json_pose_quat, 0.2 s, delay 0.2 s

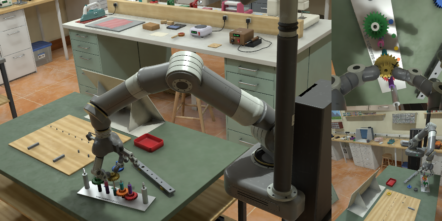R 567 300 109, 0 -6 -100, -2 -100 6, 19, tips 0 -23 158, 30 97 175, 0 19 160, -30 97 175. Base. Camera -591 1182 1042, 63 -65 -43, -74 -66 -8
{"arm": {"position": [0.567, 0.300, 0.109], "rotation": [0.029, 1.000, -0.010, 0.000], "gripper": 0.019, "thumb": [0.000, -0.023, 0.158], "index": [0.030, 0.097, 0.175], "middle": [0.000, 0.019, 0.160], "ring": [-0.030, 0.097, 0.175]}, "base": [0.000, 0.000, 0.000]}

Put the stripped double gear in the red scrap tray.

{"arm": {"position": [0.588, 0.258, 0.139], "rotation": [0.030, 0.996, -0.079, 0.000], "gripper": 0.004, "thumb": [0.000, -0.019, 0.156], "middle": [0.000, 0.012, 0.157]}}
